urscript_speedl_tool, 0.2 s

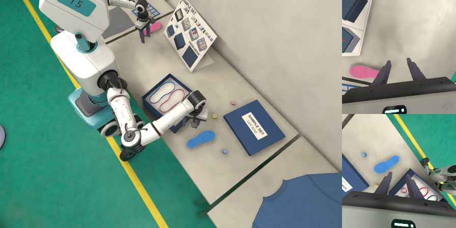R 114 1017 432, 0 100 0, -98 0 22, 50. L -164 1137 1142, 0 100 0, -52 -1 -85, 58. Base. Camera 1214, 1 90 43, 100 -1 0

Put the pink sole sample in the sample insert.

speedl(in_tool([0.000, 0.000, 0.000, 0.00, 0.00, 0.00]), a=5) # right
rq_move(156) # right
speedl(in_tool([-0.032, -0.071, 0.004, 0.03, 0.01, -0.62]), a=5) # left
rq_move(132) # left
set_base([0.000, 0.000, 0.00])
